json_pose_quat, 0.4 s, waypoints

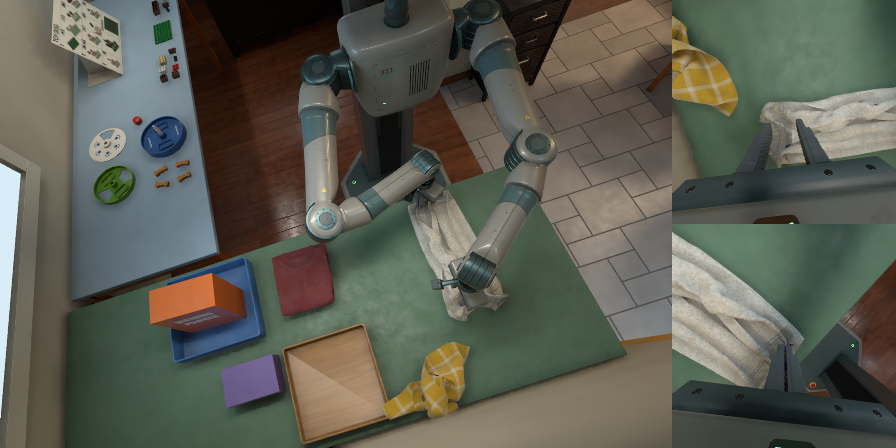R 390 -36 31, 0 0 -100, -86 -51 0, 2. L 737 -51 114, 0 0 -100, -100 -2 0, 44. Base. Camera 898 -292 1244, -40 -4 -91, 27 95 -16
{"right": {"position": [0.390, -0.036, 0.031], "rotation": [0.001, 0.869, -0.494, 0.003], "gripper": 0.002}, "left": {"position": [0.737, -0.051, 0.114], "rotation": [0.001, 0.715, -0.699, 0.000], "gripper": 0.044}, "base": [0.000, 0.000, 0.000]}

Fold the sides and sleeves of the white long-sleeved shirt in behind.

{"right": {"position": [0.398, -0.036, 0.059], "rotation": [0.004, 0.885, -0.466, 0.002], "gripper": 0.000}}
